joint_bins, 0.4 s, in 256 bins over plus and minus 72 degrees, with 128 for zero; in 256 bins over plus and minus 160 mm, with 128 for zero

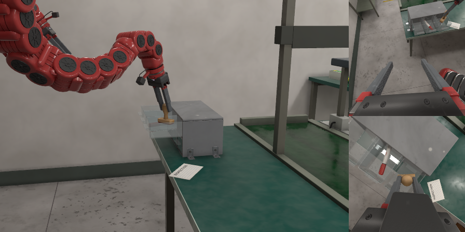R joints -19 14 27 20 40 -36 17, 692 -250 945, 32 -7 -95, -22 -97 0, 30. L joints 73 24 -31 13 21 -37 126, 684 281 1126, 40 -49 -77, -78 -63 -1, 80. Torso joints 737. Camera -453 -1054 1265, 81 54 -24, 56 -83 0

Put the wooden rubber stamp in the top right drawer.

126 127 127 126 125 131 126 67 128 128 128 128 128 128 128 255 128
